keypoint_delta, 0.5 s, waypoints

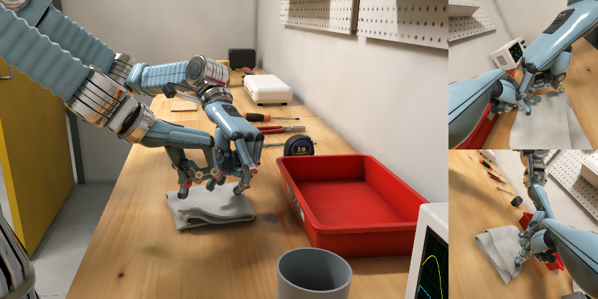R -51 298 661, 6 100 -7, 82 -1 57, 16, tips 17 61 127, 17 116 127, 7 70 82, -9 63 72, -21 61 63. L 5 300 687, -20 97 -15, -58 1 81, 11, tips 17 -65 127, 16 -117 127, 6 -69 82, -9 -63 71, -20 -60 63. Camera 1215, 0 33 95, 100 1 0

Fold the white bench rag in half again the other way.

R484458496503499499495499495t499501501i500502500m500499500r500500500l500500499 L514449497498500506503500499t499511499i500500500m500500500r500500501l501500500
